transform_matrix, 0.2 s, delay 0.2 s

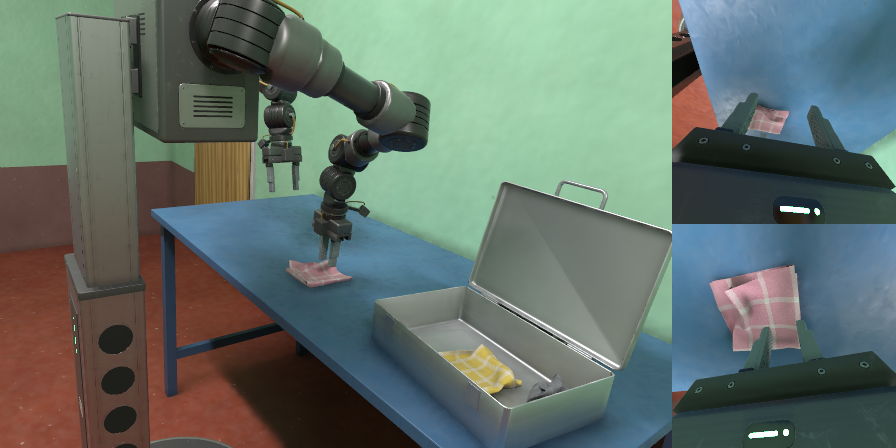R 420 -2 67, 0 9 -100, 4 -100 -9, 34. L 435 285 192, 1 -21 -98, 100 4 0, 70. Base. Camera -268 -1038 541, 54 79 -29, 84 -54 8
right matrix: 0.999 0.036 -0.004 0.420 0.036 -0.995 0.088 -0.002 0.000 -0.088 -0.996 0.067; gripper: 0.034
left matrix: -0.035 0.999 0.011 0.435 0.978 0.037 -0.206 0.285 -0.206 0.004 -0.978 0.192; gripper: 0.070
base: 0.000 0.000 0.000

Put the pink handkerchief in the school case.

right matrix: 1.000 0.023 -0.008 0.419 0.023 -0.997 0.078 -0.012 -0.006 -0.078 -0.997 0.042
